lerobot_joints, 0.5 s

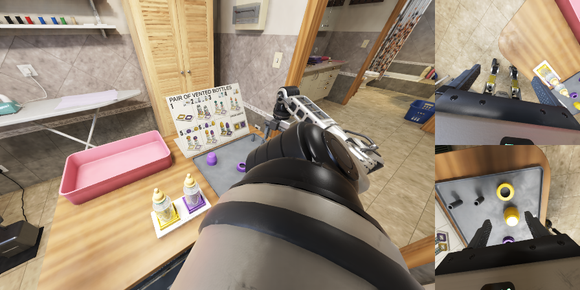R joints -53 47 77 88 -114 104 -109, 92 -662 109, 1 1 -100, -91 42 0, 72. L joints 113 22 -91 97 112 -94 76, 401 43 304, 0 0 -100, 0 -100 0, 110. Torso joints 481. Base. Head -63 39. Camera 79 -77 506, 36 -70 -62, -89 -45 0
{"right_j1.pos": -53.1, "right_j2.pos": 47.2, "right_j3.pos": 76.8, "right_j4.pos": 88.4, "right_j5.pos": -114.5, "right_j6.pos": 103.9, "right_j7.pos": -109.3, "right_grip.pos": 65, "left_j1.pos": 112.7, "left_j2.pos": 22.2, "left_j3.pos": -91.5, "left_j4.pos": 97.2, "left_j5.pos": 111.7, "left_j6.pos": -94.3, "left_j7.pos": 75.6, "left_grip.pos": 100, "t1.pos": 481.3, "forward.pos": 0.0, "left.pos": 0.0, "turn_left.pos": 0.0, "pan.pos": -63.0, "tilt.pos": 38.6}

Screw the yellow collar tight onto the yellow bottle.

{"right_j1.pos": -50.0, "right_j2.pos": 48.4, "right_j3.pos": 69.1, "right_j4.pos": 74.0, "right_j5.pos": -117.6, "right_j6.pos": 93.0, "right_j7.pos": -111.6, "right_grip.pos": 70, "left_j1.pos": 112.7, "left_j2.pos": 22.2, "left_j3.pos": -91.5, "left_j4.pos": 97.2, "left_j5.pos": 111.7, "left_j6.pos": -94.3, "left_j7.pos": 75.7, "left_grip.pos": 100, "t1.pos": 481.4, "forward.pos": 0.0, "left.pos": 0.0, "turn_left.pos": 0.0, "pan.pos": -62.9, "tilt.pos": 38.6}
